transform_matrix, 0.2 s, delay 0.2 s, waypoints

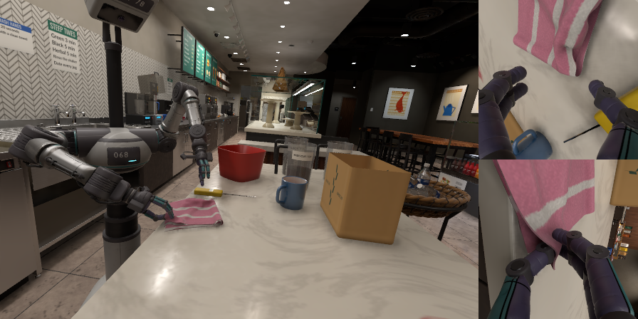R 497 29 895, 40 77 -50, 23 44 87, 0, tips 0 -3 98, 8 1 97, -8 2 99. L 411 175 945, 64 -19 -75, -72 21 -67, 49, tips 0 31 96, 8 -30 97, -8 -30 97. Camera 1007 -164 1176, -76 61 -22, 61 79 8
right matrix: -0.889 0.227 0.397 0.497 0.457 0.443 0.771 0.029 -0.001 0.867 -0.498 0.895; gripper: 0.000; thumb: 0.000 -0.003 0.098; index: 0.008 0.001 0.097; middle: -0.008 0.002 0.099
left matrix: -0.284 -0.715 0.639 0.411 -0.959 0.214 -0.186 0.175 -0.004 -0.665 -0.747 0.945; gripper: 0.049; thumb: 0.000 0.031 0.096; index: 0.008 -0.030 0.097; middle: -0.008 -0.030 0.097

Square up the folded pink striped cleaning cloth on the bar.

right matrix: -0.889 0.226 0.398 0.498 0.458 0.440 0.773 0.030 0.000 0.869 -0.495 0.899; thumb: 0.000 -0.005 0.096; index: 0.008 0.004 0.097; middle: -0.008 0.004 0.096
left matrix: -0.284 -0.715 0.639 0.410 -0.959 0.215 -0.186 0.176 -0.004 -0.665 -0.747 0.946; gripper: 0.050; thumb: 0.000 0.030 0.096; index: 0.008 -0.029 0.097
